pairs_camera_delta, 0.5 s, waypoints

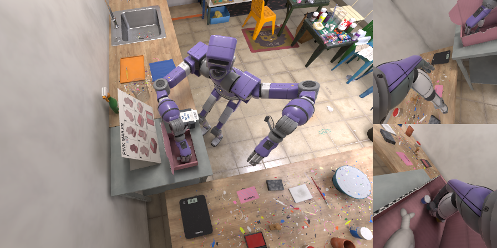R -9 200 1061, -9 63 77, 48 70 -52, 8, tips 15 36 124, 20 61 125, 5 58 125, -12 52 121. L 367 153 917, 3 45 89, 68 -66 31, 96, tips 15 12 123, 21 -106 124, 4 -106 125, -13 -107 122. Base. Camera 1065, -3 -45 -89

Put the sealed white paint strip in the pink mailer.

R: position x=+1 y=+5 z=+7 rotation rx=-0.1 ry=+0.0 rz=+0.0 grip=+5 thumb thumb_x=+0 thumb_y=-3 thumb_z=+1 index index_x=+0 index_y=+3 index_z=+1 middle middle_x=+0 middle_y=+3 middle_z=+0 ring ring_x=+0 ring_y=+2 ring_z=+0 | L: position x=+0 y=+0 z=+0 | base forward=+0 left=+0 turn_left=+0.0
